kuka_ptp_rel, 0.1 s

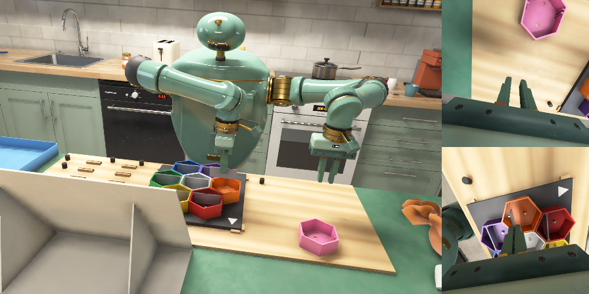R joints 123 -3 -102 77 -99 99 -44, 499 75 100, 0 0 -100, 100 1 0, 2. L joints 130 63 -109 101 139 -112 74, 513 358 116, 0 1 -100, 1 -100 -1, 18. Torso joints 207. Base. Camera 1271 144 531, -90 -9 -42, -13 99 6

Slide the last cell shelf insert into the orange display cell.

R: PTP_REL {A1 -0.21, A2 -0.65, A3 -0.05, A4 -0.65, A5 -0.04, A6 -0.08, A7 0.05}
R: GRIP(0.0)
